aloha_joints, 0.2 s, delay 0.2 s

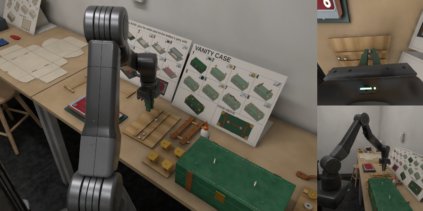R joints -55 46 81 -1 53 118, 417 401 60, 0 -1 -100, 88 47 0, 12. Torso joints 426. Base. Camera 8 -428 834, 37 68 -64, 88 -48 0
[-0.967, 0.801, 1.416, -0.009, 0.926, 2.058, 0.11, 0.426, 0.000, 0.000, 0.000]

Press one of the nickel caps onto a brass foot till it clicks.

[-1.159, 0.808, 1.402, 0.000, 0.929, 2.201, 0.00, 0.426, 0.000, 0.000, 0.000]
